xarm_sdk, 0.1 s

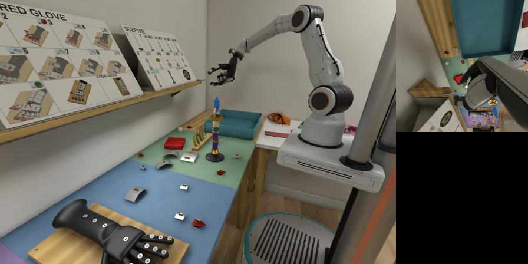R 705 -132 1155, 56 79 -24, -16 -18 -97, 27, tips 22 32 177, 22 100 179, 9 62 105, -14 57 93, -30 56 85. Base. Camera 46 914 1281, 55 -75 -37, -81 -59 0
arm.set_servo_cartesian([704.9, -132.1, 1155.2, -103.7, 1.3, -35.4])
arm.set_gripper_position(171)
arm.move_thumb(21.8, 32.4, 176.9)
arm.move_index(21.8, 100.1, 178.6)
arm.move_middle(9.2, 62.3, 105.1)
arm.move_ring(-13.6, 56.7, 93.2)
arm.move_little(-30.4, 55.6, 84.8)
base.move(0.0, 0.0, 0.0)

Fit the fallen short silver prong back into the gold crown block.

arm.set_servo_cartesian([708.2, -126.2, 1148.1, -95.3, 2.5, -41.3])
arm.set_gripper_position(80)
arm.move_thumb(21.8, 43.0, 176.9)
arm.move_index(21.8, 88.6, 178.6)
arm.move_middle(9.2, 62.3, 105.2)
arm.move_little(-30.1, 55.7, 84.9)
base.move(0.1, 0.0, 0.0)
